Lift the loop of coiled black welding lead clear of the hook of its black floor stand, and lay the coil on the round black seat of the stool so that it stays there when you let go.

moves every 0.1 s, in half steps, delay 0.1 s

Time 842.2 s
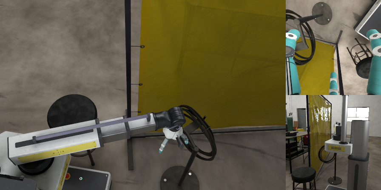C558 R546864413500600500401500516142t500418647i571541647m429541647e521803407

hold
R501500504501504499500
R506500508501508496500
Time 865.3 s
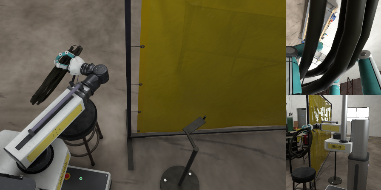C558 R404808492410512541487401502021t500466641i506509637m494510638e444799446

R500530497503500511500e501546499
R500530497503500514500e501546499
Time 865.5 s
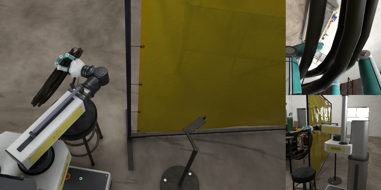C558 R404813492410513541487401503021t500466641i506509637m494510638e444804446

R500530497e501546499
R500530497e501546499
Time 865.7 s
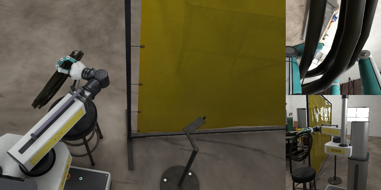C558 R404818492410513541488401504021t500466641i506509637m494510638e444809446

R501530499e501546499
R500530500506500514500e500546500
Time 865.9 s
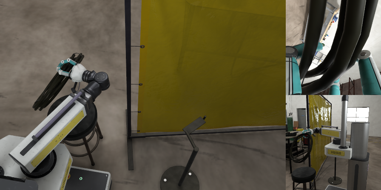C558 R404823492410512541488401504021t500466641i506509637m494510638e444814446

R499532499e500546500
R500532497e500546497
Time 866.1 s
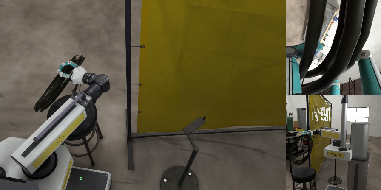C558 R404828492409512541488401504021t500466641i506509637m494510638e444819446

R500532497505500515500e501546499
R501532499e501546499
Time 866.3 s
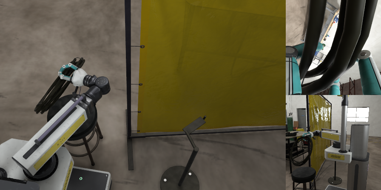C558 R404833492409512541489401504021t500466641i506509637m494510638e444824446

R499532499e501546499
R500534497e500546497
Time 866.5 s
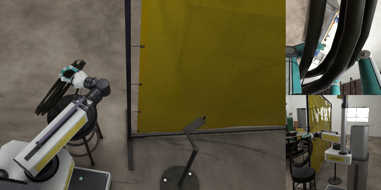C558 R404838492409512541489401505021t500466641i506509637m494510638e444829446

R500532497e500546497
R501532499e501546499
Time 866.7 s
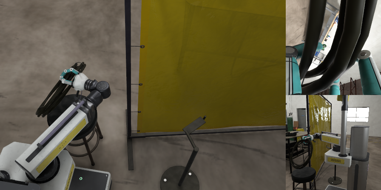C558 R404843492409512541489401505021t500466641i506509637m494510638e444834446

R500532500e501546499
R499532499e500546497
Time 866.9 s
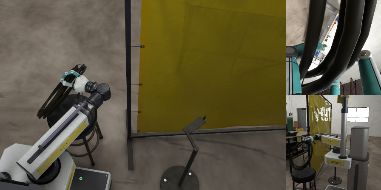C558 R404847492409512541489401505021t500466641i506509637m494510638e444839446

R500532497e500546497
R500532497e500546497
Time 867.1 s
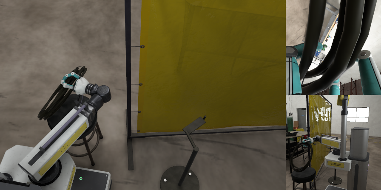C558 R404852492409512541489401505021t500466641i506509637m494510638e444844446

R501528499e501546499
R499520499e500544497
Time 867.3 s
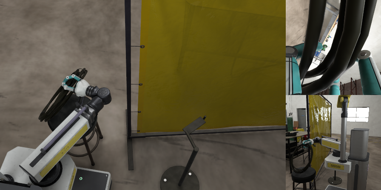C558 R404857492409512541489401505021t500466641i506509637m494510638e444849446

R499508499e499530499
R499496499e499512499
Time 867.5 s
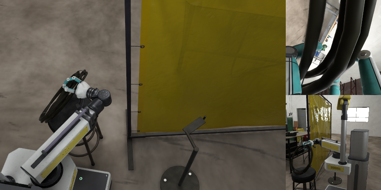C558 R404861492409510541491401504021t500466641i506509637m494510638e445854446

Re499500499
R497482500504502510500
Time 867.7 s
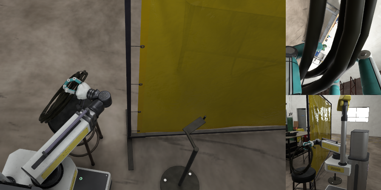C558 R404862492409510541491400504021t500466641i506510637m494510638e445856446

R497480500e496494499
Re497492500
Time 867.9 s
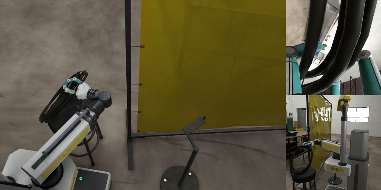C558 R404862492409509541492400504021t500466641i506510637m494510638e445856445

hold
R497488500501500501500t500513498i495494497m505493496
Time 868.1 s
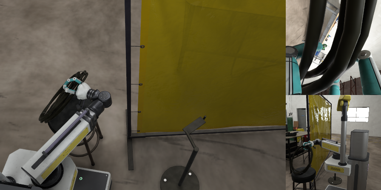C558 R404862492409509541492400504021t500466641i506510637m494510638e445856445

R499490499t500501500i499499500m501499500
R500490497t500499500i501500500m500499500
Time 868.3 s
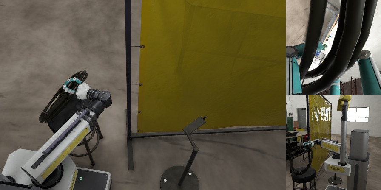C558 R404863492410511541490401505022t500467641i506510637m493510639e445856445

R506496497501500501500t500499501m500500499
R514506494499500496500m500500499
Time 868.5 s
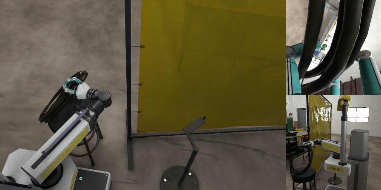C558 R404862491409510541491400504026t500462641i507510638m493510639e445856445

R522514488497500494500t500502501i501500500m499501500
R531522482496500490500t500489505i513505505m489504504
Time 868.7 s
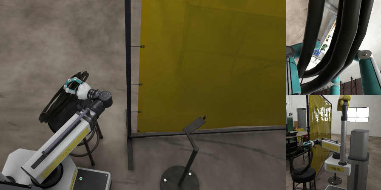C558 R405862491410511541490401505027t500461642i507510638m492510639e445855445

R538530481494500486500t500474506i521509507m481508506
R543536481493500482500t500465503i524510507m477509506
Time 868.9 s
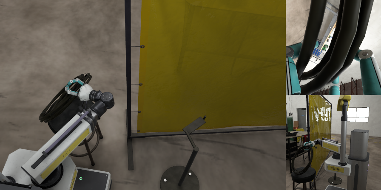C558 R408863490410512541489401505032t500457643i509511639m490511639e447856444

R546544478491502480500t500472499i522509504m479509504
R549548475490502479500t500485497i518507502m482507502
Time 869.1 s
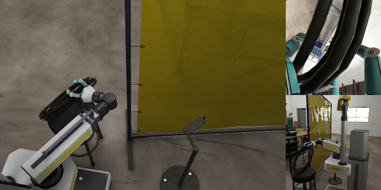C558 R413866488411518541484402507077t500425646i527519645m473518645e450856443

R553552473490500476500t500497499i515507501m485507501
R553554476490500476500i514506501m488506501
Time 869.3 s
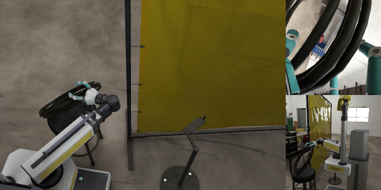C558 R418870485412524542478403510098t500417644i538523646m463522646e454855441

R549552478488500478500t500502501i508504500
R543552478487500476500t500514503i495496500m505496500
